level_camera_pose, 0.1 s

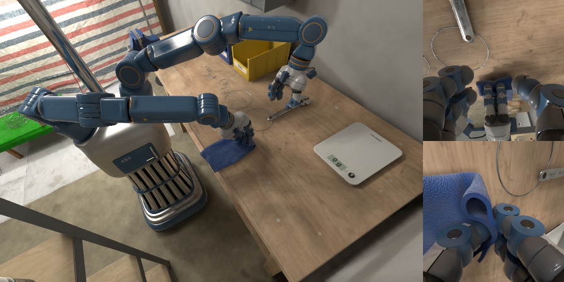R 39 588 466, 51 83 22, 76 -55 34, 0, tips 0 -10 117, 17 8 120, -16 9 120. L 174 506 529, -29 94 -18, 41 -5 -91, 40, tips 0 32 116, 15 -30 117, -15 -31 117. Camera 642, -12 80 59, 99 14 0
R510647367551583522576445534000t500500500i500500500m500500500 L544626382471594482541495409040t500500500i500500500m500500500

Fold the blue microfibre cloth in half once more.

R511647367552583523576444533000t500515489i498488494m501487493 L544626382471594482541495409041t500501500m501500500
